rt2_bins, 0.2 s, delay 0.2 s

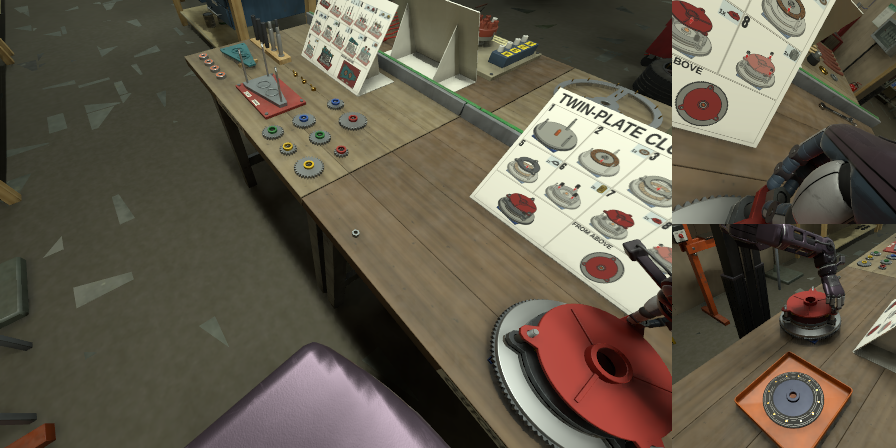R 563 -169 977, -1 1 -100, 82 -57 -1, 9, tips 13 29 104, 20 49 105, 4 52 105, -9 36 47, -18 35 43. Base. Head 50 55. Camera 98 53 1431, 37 44 -82, 77 -64 0

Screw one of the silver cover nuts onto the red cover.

0 129 127 128 126 127 64 255 127 128 128 128 128 128 128 128 128 128 128 128 128 128 128 128 128 128 128 128
